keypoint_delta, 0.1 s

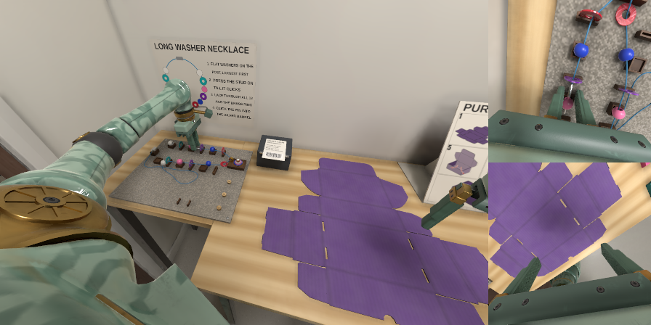R 366 278 120, 0 100 0, 79 0 -62, 110. L -198 426 576, 8 100 -2, -23 0 -97, 20. Base. Head 38 42. Camera 453, 0 67 74, 100 0 0

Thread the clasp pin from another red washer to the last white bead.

R500500500 L504500499500500501500501501 B500500500
